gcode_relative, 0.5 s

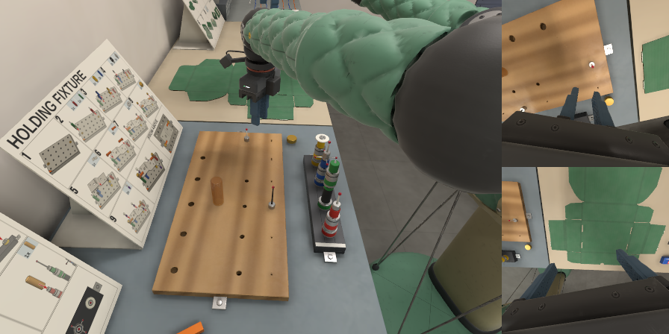R 528 -612 273, 0 0 -100, 0 -100 0, 110. L 630 -294 97, 0 0 -100, -72 -69 0, 26. Base. Camera 798 336 516, -17 -72 -67, -98 22 1

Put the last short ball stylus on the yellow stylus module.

T1 G91 G1 X-0.1 Y-0.4 Z-0.2
T2 G91 G1 X19.4 Y-30.9 Z-31.4 A0.0 B-0.1 C26.6 S26.3
